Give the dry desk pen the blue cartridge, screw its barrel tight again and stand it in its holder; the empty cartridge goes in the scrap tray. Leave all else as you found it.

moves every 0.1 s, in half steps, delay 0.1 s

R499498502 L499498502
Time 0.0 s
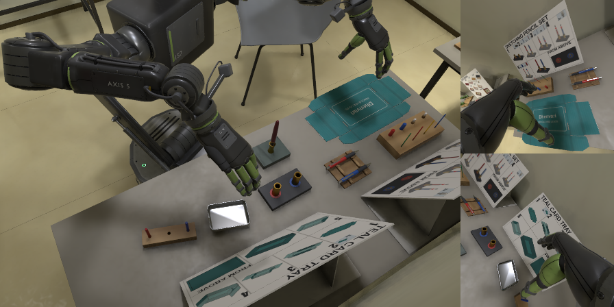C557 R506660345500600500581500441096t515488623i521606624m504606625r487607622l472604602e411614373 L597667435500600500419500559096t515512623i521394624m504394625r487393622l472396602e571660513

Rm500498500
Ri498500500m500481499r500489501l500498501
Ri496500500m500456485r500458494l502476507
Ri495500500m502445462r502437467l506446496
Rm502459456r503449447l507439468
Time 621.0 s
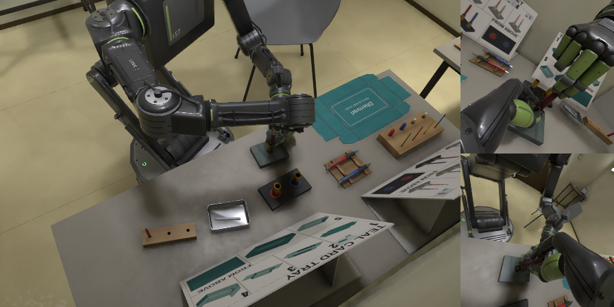C557 R536690396500600500500500600005t515535624i524555626m507555626r490543556l478542551e467639366 L537709397444531424420500560000t515464624i516444626m507455562r490457556l478458551e525717519

R499498502500534500500
R499498502499536498500
R498500501499536498500
R498498501500534500500
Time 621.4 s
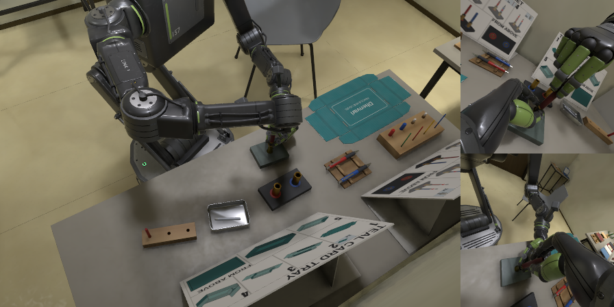C557 R536690396500600500527500596005t515535624i524555626m507555626r490543556l478542551e460637362 L537709397444531424420500560000t515464624i516444626m507455562r490457556l478458551e525715519

R498498501500534500500t501510497i499495498m499493497e473486491
R499498502500536500500t500508498i499496498m499494497
R499496502500536500500t500509497i499495498
R501496502500536500500t500508498i499496499
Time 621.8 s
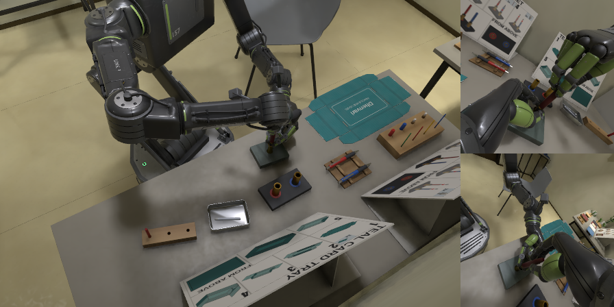C557 R536690395500600500552500585005t515535624i524555625m506554626r490543556l478542551e454635360 L537709397444531424420500560000t515464624i516444626m507455562r490457556l478458551e525716519

R501496502500536500500m500495498
R499496502500534500500
R499498502500534500500e484472500
R501498502498534501500
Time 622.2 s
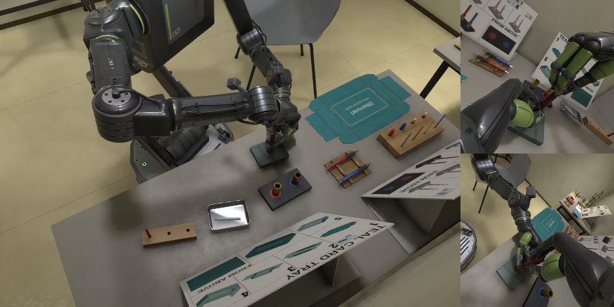C557 R536690395500600500573500568005t514534624i524555626m506554626r490543556l478542551e449632359 L537708397444531424420500560000t515464624i516444626m507455562r490457556l478458551e525716519

R499496502498528501500
R499496502500520500500
R498496501500512500500
hold
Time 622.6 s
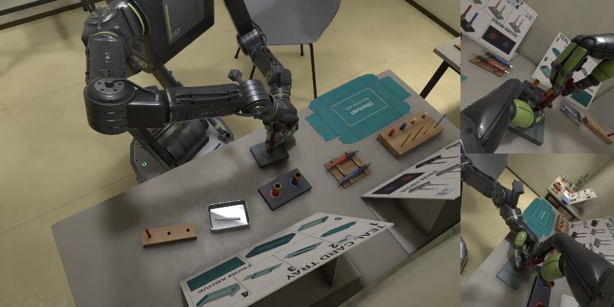C557 R536690395499600500586500551005t514534624i524555626m506554626r490543556l478542551e447627359 L537708397444531424420500560000t515464624i516444626m507455562r490457556l478458551e525716519

hold
L501498504
R501498502
R501498502500506500500
R501498502500514500500
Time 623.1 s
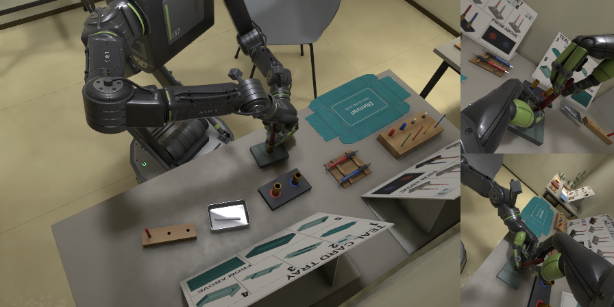C557 R536690395499600500587500549005t514534624i524555626m506554626r490543556l478542551e447626359 L537708397444531424420500560000t515464624i516444626m507455562r490457556l478458551e525716519

R501498502500524500500
R499498504500532500500 Lt500489497
R499496504498534501500
R501496502498534501500e506462513
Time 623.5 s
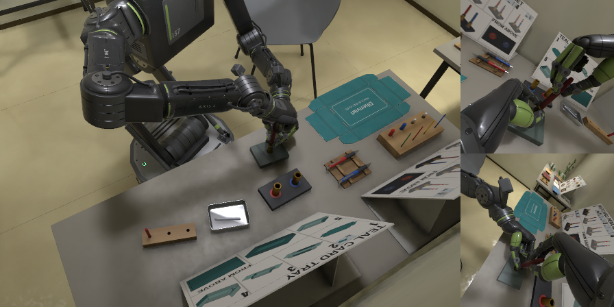C557 R536690395500600501594500534005t514534624i524555626m506554626r490543556l478542551e446622360 L537708397444531424420500559000t515464624i516444626m507455562r490457556l478458551e525716519

R501498502499534498500
R499500502500534500500
R499498502501534502500
R499498502500536500500
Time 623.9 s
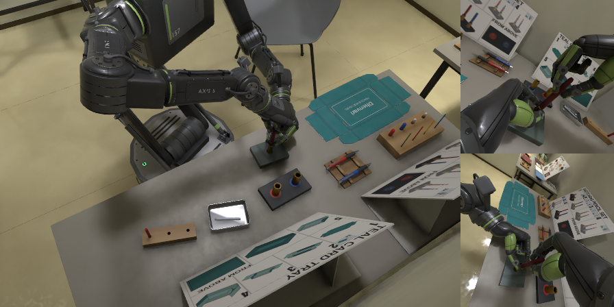C557 R536690395500600500600500509005t514534624i524555626m506554626r490543556l478542551e447616363 L537708397444531424420500559000t515464624i516444626m507455562r490457556l478458551e525716519

R501498504498536501500e515486510
R501496504498534501500
R501496504500534500500
R501496504500534500500
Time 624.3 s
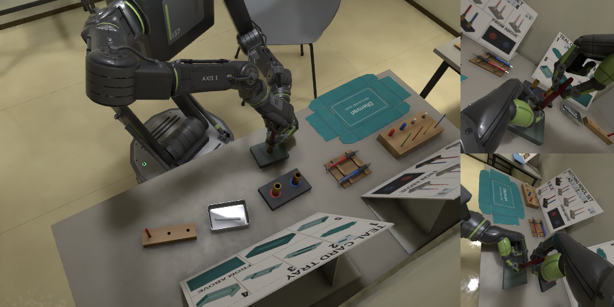C557 R537690396500600500598500482005t514534624i524555626m506554626r490543556l478542551e451613365 L537708397444531424420500559000t515464624i516444626m507455562r490457556l478458551e525716519

R501498502500534500500
R499500502500534500500e525490514
R499500502500534500500
R499498502498534501500
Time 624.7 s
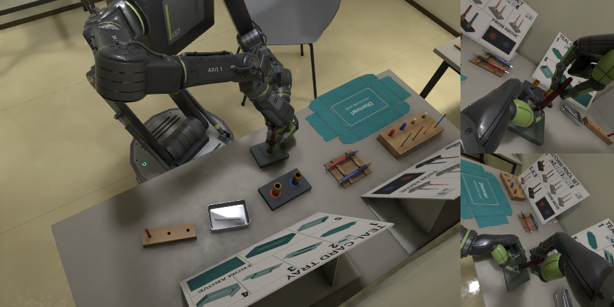C557 R537690396500600501590500457005t513534624i524554626m506554626r490543556l478542551e455612367 L537708397444531424420500560000t515464624i516444626m507455562r490457556l478458551e525716519

R499498502498534501500
R499498502500534500500t503508497i499496498
R499498502500534500500
R501498502500534500500e530492521
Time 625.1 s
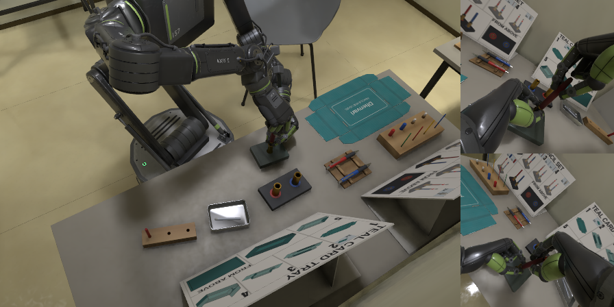C557 R537690396500600500576500435005t513534624i524554625m506554626r490543556l478542551e461611370 L537708397444531424420500560000t515464624i516444626m507455562r490457556l478458551e525716519

R501498502500534500500
R499498504500532500500
R499498504501526502500
R499498502499518502500
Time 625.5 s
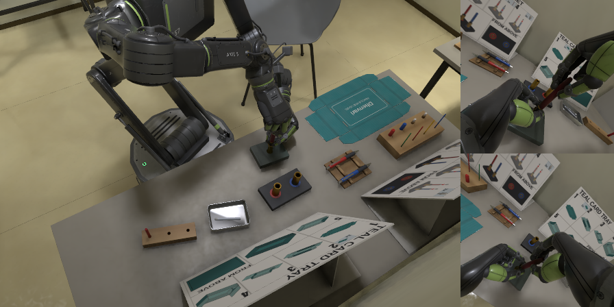C557 R537691396500600501557500418005t513534624i524554625m506554626r490543556l478542551e467610374 L537708397444531424420500560000t514464624i516444626m507455562r490457556l478458551e525716519

R499498502498510501500
hold
hold
R500498500 Lt502492497i502510496
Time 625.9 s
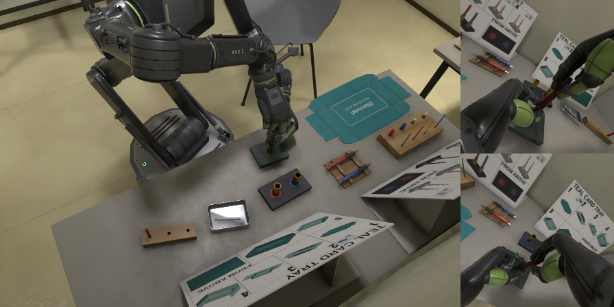C557 R537691396500600500550500413005t513534624i524554625m506554626r490543556l478542551e469610376 L537708397443531424420500560000t514464624i516444626m507455562r490457556l478458551e525716519

Lt501497499i501503499
Rt504509498 Lt500501500i500499500
Lt499503500i499497500
Lt500505500i499496500
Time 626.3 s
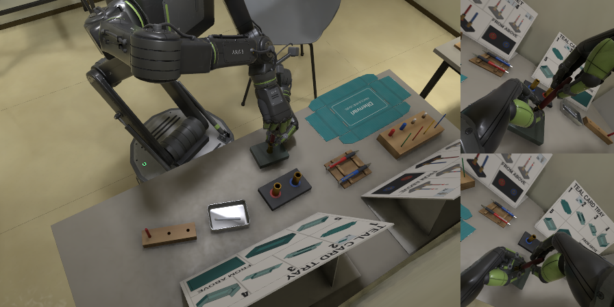C557 R537691396500600500550500413005t513534624i524554625m506554626r490543556l478542551e469610376 L537708397444531424420500560001t514464624i516443626m507455562r490457556l478458551e525716519

Lt500503500
Li499497500m500500501r500501501l500500501
Lm500501505r500502504l500501504
Rt500508498 Lt501500500m500501504l500501503
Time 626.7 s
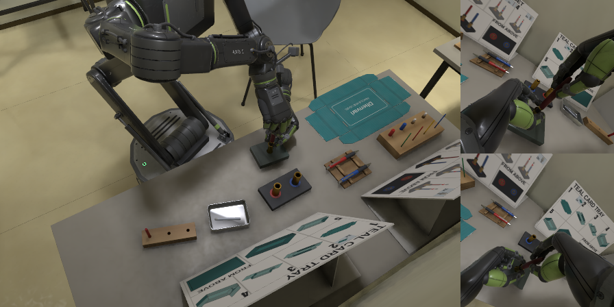C557 R537691396500600500550500413005t516534624i524555625m506553625r490543556l478542551e469610376 L538708397444531424420500559007t514468624i515439626m507455563r490457556l478458551e525716519

R498498501 L499496502m500501507r500501506l501502505
R498500499 L501496504m500500503l500500503
Lr500500502l500500503
Lm499500502r500500502l500500502
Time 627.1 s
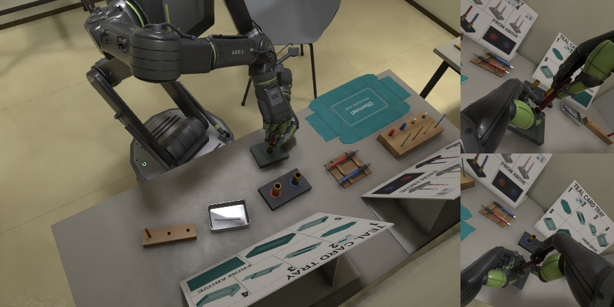C557 R537691396500600500550500413005t516534624i524555625m506553625r490543556l478542551e469610375 L538708397444531424420500559007t515469624i515438626m507456569r490459562l478460556e525716519

R498498501 Lr500500502
hold
Lt500496500i501507499m500500504r500501502l501501501
Rt499508497 Ll501501501
Lt500496500i501506500
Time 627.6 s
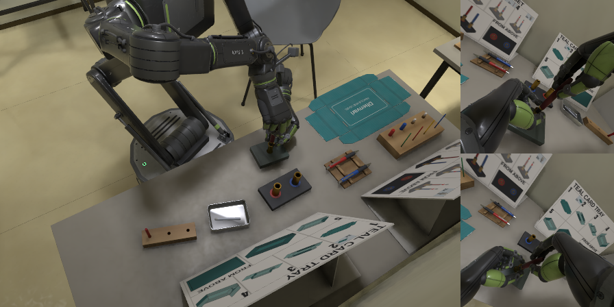C557 R537691396500600500550500413005t516534624i524555625m506553625r490543556l478542551e469610375 L538708397444531424420500559005t515468624i515439626m506456572r490459565l478461559e525716519

Lt500498500i500499500
Lt500497499i500504499m500500499
Lt501493498i502508497m500500497r500499498l500499498
Lt501492497i502510496r500500497l501500497
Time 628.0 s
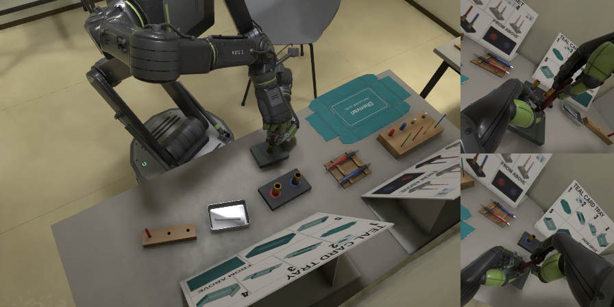C557 R537691396500600500550500413005t515534624i524555625m506553625r490543556l478542551e469610375 L538708397444531424420500559001t515465624i516442626m506456574r490460566l479461559e525716519

Lt501491497i502510496m500500497r500500497l501500497
Li501510497m500500497r500500497l501500497
Lt501491497m500500497r500500497
Lm500500497l500500498
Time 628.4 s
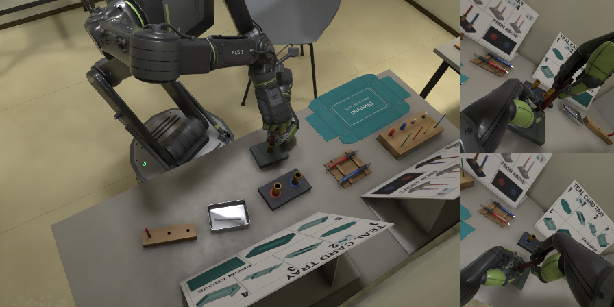C557 R537691396500600500550500413005t515534624i524555625m506553625r490543556l478542551e469610375 L538708397444531424420500559000t515464624i516444625m506456571r490460562l479461556e525716519

Lt501491497m500500497r500499497l500500498
Lm500500497l500500498
hold
Lm500500497r500499498l500499498
Rt499510497i499495498 Lt501488497i502513495l500499499
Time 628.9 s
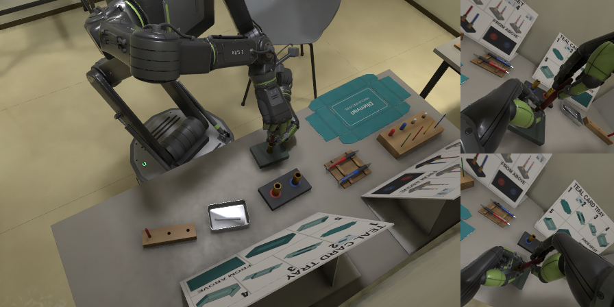C557 R537691396500600500550500413005t515534624i524555625m506553625r490543556l478542551e469610375 L538708397444531424420500559000t515464624i516444626m506456566r490459558l479461553e525716519

Rt500516495i498492497m500493496 Lt502482494i504519492m500499498l500499499
Rt500517495m499492496 Lt502481493i504520491r500499499l500499499
Lt502480492i502522490m500499499
R500500500502502499500t501520493i498492497m499492496 Lt501478491i499524488l500499499
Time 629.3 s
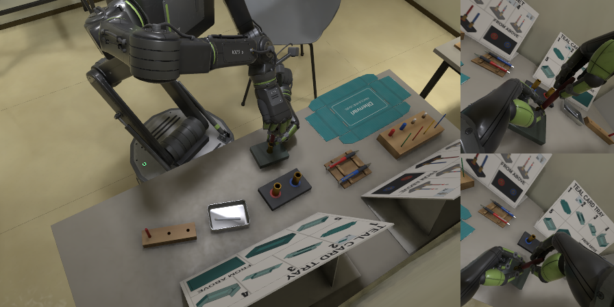C557 R537690396500600500550500413004t514535624i523554625m506553625r490543556l478542551e469610375 L538709397444531424420500559000t516463624i518444625m506455564r490458557l478459551e525716519

R500500500502516499500t501516494 Lt504477490r499499499l500499500
R499500502500530500500 Lt504480492i504522490
R499498502498536501500t501517494m500491495e529498523 Lt504478490i504525488
R501498502500536500500t502519493i498490496m500490495 Lt503480492i503522490
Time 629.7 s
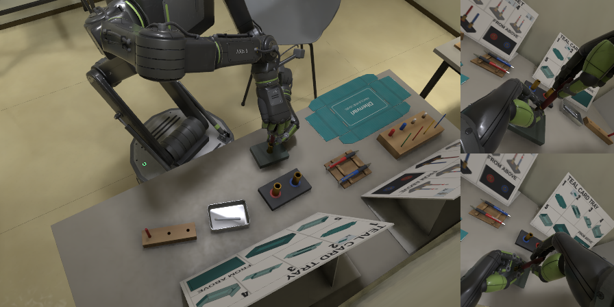C557 R537691396500600500536500407003t513535624i523554625m505553625r490543556l478542551e471611377 L538708397444531424420500559000t515463624i517444625m506455563r490457556l478458551e525716519

R498498501500536500500t503522491i498489495m500489493 Lt503487496i502516494m500500499
R498498501500536500500t503523491m500488493 Lt502490497i501513495
R501498502500536500500e522516511 Lt503488496i502516494
R501498502500534500500t504522491e519526503 Lt503484494i503518492
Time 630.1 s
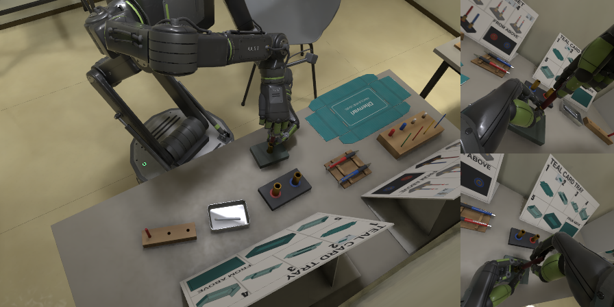C557 R537690396500600500509500400003t512536624i524553625m507554625r490543556l478542551e476611381 L538708397444531424420500559000t515463624i516444626m506455562r489457556l478458551e525716519

R499498502500520500500 Lt504482493i504521491
Lt504480492i503523489
Rt506523491 Lt504477491i504525488
hold
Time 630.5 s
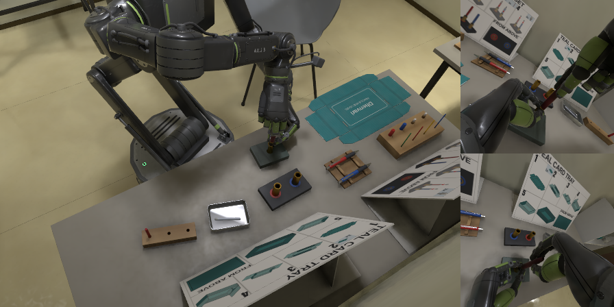C557 R537690396499600500496500400003t511536623i524553625m508555625r490543556l478542551e479614382 L538708398444531424420500559000t515463624i516445625m506455562r489457556l478458551e525716520

Rt507521492m498488494 Lt504479492i504522490
Rt507518494i497492497m498489495 Lt504482493i503519491
Rt506516494i497493497m498490495 Lt503484494i502517492
Rt506515495 Lt503486495i502516493
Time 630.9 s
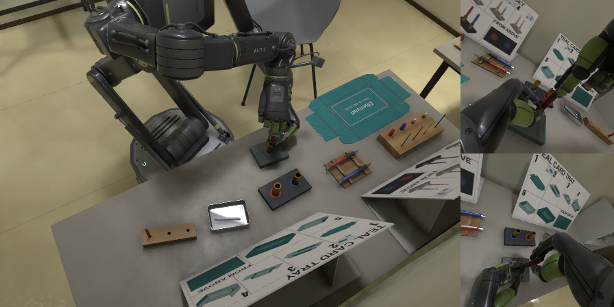C557 R537690396499600500496500400003t512536624i524554625m507555626r490543556l478542551e479614382 L538708398444531424420500559000t515462624i516445625m506455562r489457556l478458551e525716520

Rt506513496i498493497m499491496 Lt503487495i503515494
Lt503488496i502514495
Rt503512496m500493496 Lt502494498i501508497m500500501
Rm500493497 Lt500499500i500503499m500501503r500501502l501501501
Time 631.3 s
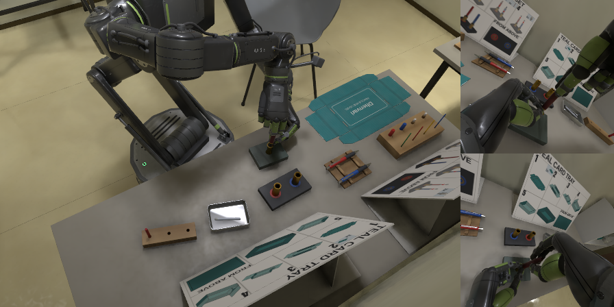C557 R537690396499600500496500400004t516535624i524555625m506553625r490543556l478542551e479614382 L539708398444532424419500559000t516457622i517449624m506455562r489457556l478458551e525716520

R498498501500500500500t501512496 L498498501t500499500i501503499l501501502
Lt500498499i501505498
Lt500496499i501506498
Lt501495498i501507497
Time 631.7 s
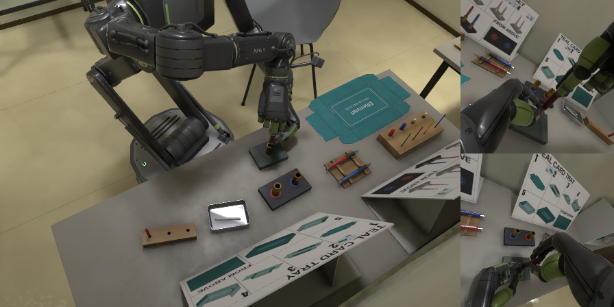C557 R537690396499600500496500400004t516535624i524555625m506553625r490543556l478542551e479614382 L539708398444531424420500559000t515457622i517449624m506456565r490458558l478459553e526716520

R498498501 L498498501t501494498i501508497m500500499r500499499l500500499
Lt501493497i502509496
Lm500499498r500499498l500499499
Ll500499499
Rt500511496i499493497m499495497
Rt500505499i499497499m500498499 Lt501496499i501506498m500501501r500501501l500501501
Rt500499500i500501500m500501500 Lt500503501i499497500m500501505r500502504l500500503
Rt501497500i500503500m501503500 Lt500510502i498490501m500502510r500502507l501502507
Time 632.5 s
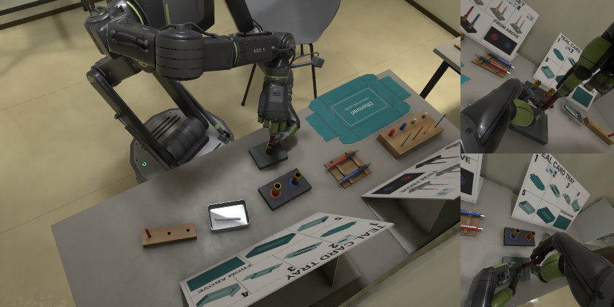C557 R537690396499600500496500400004t515534624i524555625m506553625r490543556l478542551e479614381 L539708398444531424420500559000t515457622i518450624m506455563r490457556l478458551e526715520

Rt501496500i500505500m500505500 Lt500511502i498489501m500501509r500501504l501501504
Rt500492500i500509500m500513500r500499502l500499501 Lt500509502i498490502r500500502
Rt499495500r500498506l501498505 Li499496501r500500502l500500502
Rt499499500m500507500r500499504l500499503 Lm500500501
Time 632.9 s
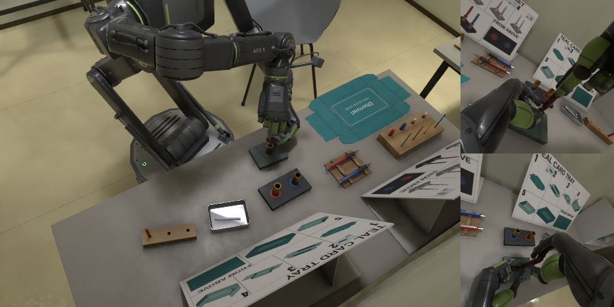C557 R537690396499600500496500400015t516530624i524561625m506559625r490543556l478542551e479614381 L539708398444531424420500560004t515467624i516439625m507457573r490459562l478460557e526716520

Ri500501500m500501500r500497504l501499506 Lr500500502
Rr500498504l500499504 Lr500500502
Ll500501501
hold
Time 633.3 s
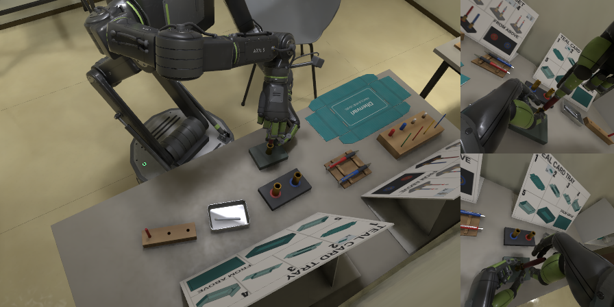C557 R537690396499600500496500400022t515528624i524565625m506566625r490539562l479540558e479614381 L539708398444531424420500559007t515469625i515438625m507457574r490459565l478460559e526716520

Rr500501502l500500501
Ll501500500
R498498501500496500500t500499500i500501500m500501500 L498498501
R499498502499482498500 L493496498
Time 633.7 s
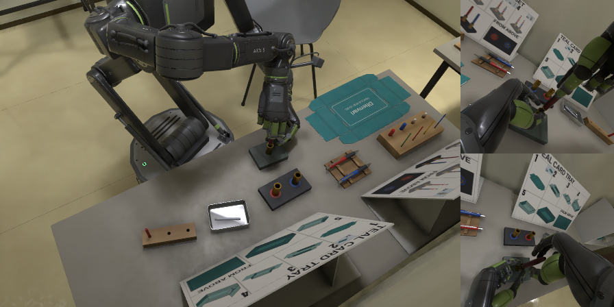C557 R537690396499600500496500400022t515529624i524565625m506566625r490540565l478539559e479614381 L539708398444531424420500559007t515469625i515438625m507457574r490459566l478461559e526716520

R500498500501466498500 L488496493
R499496498502450499500 L488496493
R498496499500440500500 L490498494
R496498501499436498500e454492469 L490496494
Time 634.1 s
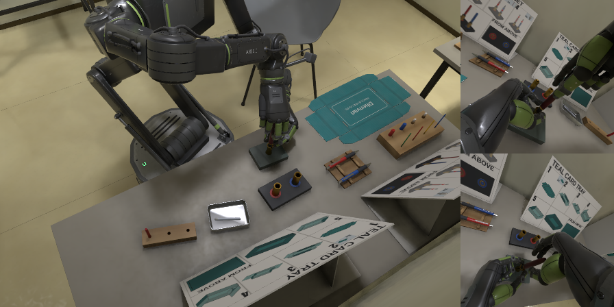C557 R537690395500600501521501402024t515528624i524566625m506567625r490540566l478539559e474614378 L537708397444531424420500559007t515469625i515438625m507457574r490459566l479461559e524716519

R496498501499436498500 L493496496
R496498501500434500500
R496498501500436500500
R498498499500436500500e446508469
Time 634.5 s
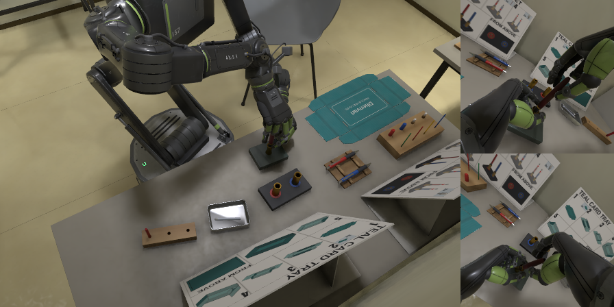C557 R536690395500600500565500424024t515528624i524566625m506567625r490540566l478539559e464613370 L536708396444531424420500559007t515469625i515438625m507457574r490459566l479461559e524716518

R498498499500436500500
R496498501500436500500
R496498499502434499500e454510481
R498498499502434499500
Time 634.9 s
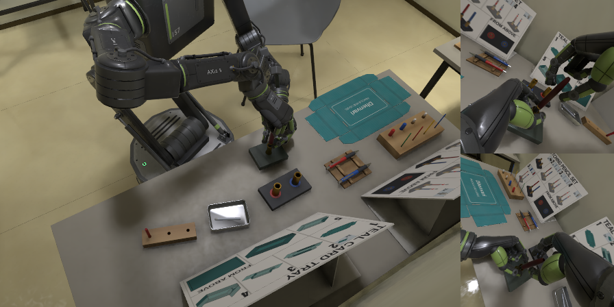C557 R536690395499600500593501464024t515528624i524566625m506567625r490540566l478539559e453616364 L536708396444531424420500559007t515469625i515438625m507457574r490459566l479461559e524716518

R499496498500440500500
R499498498499454498500
R500498500499470498500
R499498502500486500500
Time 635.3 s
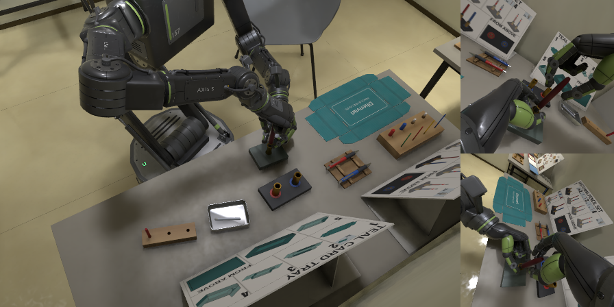C557 R536690394500600500600500507024t515528624i524566625m506567625r490540566l478539559e446618362 L536708395444531424420500559007t515469625i515438625m507457574r490459566l479461559e524716517

R499498502500496500500
hold
hold
L501498504
R499500504 L503500505
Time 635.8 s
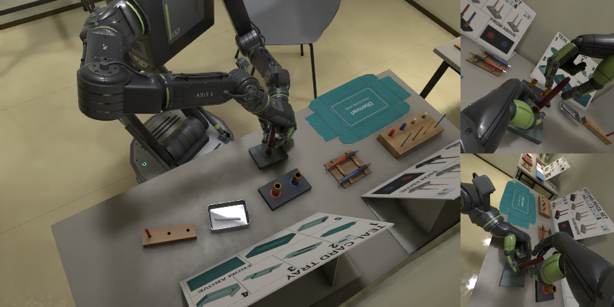C557 R536690394500600500599500513024t515528624i524566625m506567625r490540566l478539559e446619361 L536708395444531424420500559007t515469625i515438625m507457574r490459566l479461559e524716517

R500498506
R499498504
hold
hold
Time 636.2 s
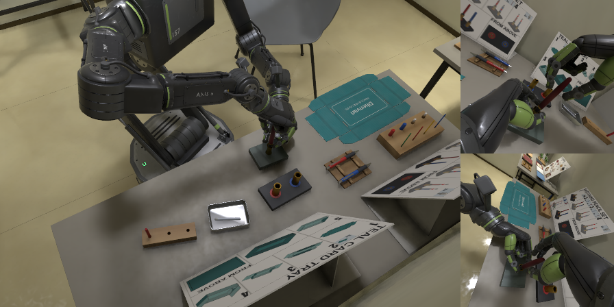C557 R536690395500600500599500513024t515528624i524566625m506567625r490540566l478539559e446619361 L536708396444531424420500559007t515469625i515438625m507457574r490459566l479461559e524716518

L501498504
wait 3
Rt500505500i500496500m500495500 Lt500494500i501505500
hold
Ri500495500m500495500 L501498502t500494500i501505500
